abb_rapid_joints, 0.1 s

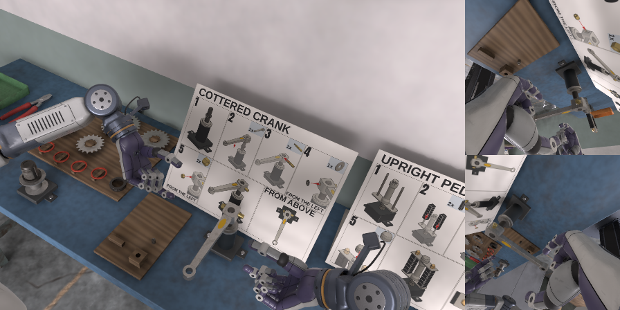R joints 48 63 -42 119 115 -67 133, 447 -118 194, -1 100 0, 3 0 -100, 47, tips 15 4 123, 15 89 124, 6 43 74, -10 40 66, -21 39 59. L joints 63 49 -54 91 121 -83 134, 532 116 179, -3 -100 -2, 27 -3 96, 47, tips 15 -4 123, 15 -89 124, 7 -43 74, -10 -40 66, -22 -39 60. Torso joints 631. Base. Camera 109 -196 775, 66 28 -70, 48 -87 10
T_ROB_R: MoveAbsJ [48.2,62.8,-41.9,118.6,114.6,-67.2,132.8], vmax, fine, tool0;
T_ROB_R: g_MoveTo 47.0;
T_ROB_R: Set_thumb [15.1,4.3,123.5];
T_ROB_R: Set_index [15.3,89.4,123.7];
T_ROB_R: Set_middle [6.5,43.2,74.0];
T_ROB_R: Set_ring [-9.8,40.3,65.8];
T_ROB_R: Set_little [-21.5,39.1,59.5];
T_ROB_L: MoveAbsJ [62.6,48.6,-53.7,91.3,121.1,-82.6,134.0], vmax, fine, tool0;
T_ROB_L: g_MoveTo 46.9;
T_ROB_L: Set_thumb [15.5,-4.3,123.3];
T_ROB_L: Set_index [15.3,-89.1,124.2];
T_ROB_L: Set_middle [6.5,-43.2,74.0];
T_ROB_L: Set_ring [-9.7,-40.5,65.8];
T_ROB_L: Set_little [-21.6,-38.8,59.8];
Set_torso [630.7];
Set_base [0.0,0.0,0.0];

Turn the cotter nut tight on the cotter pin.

Stop;
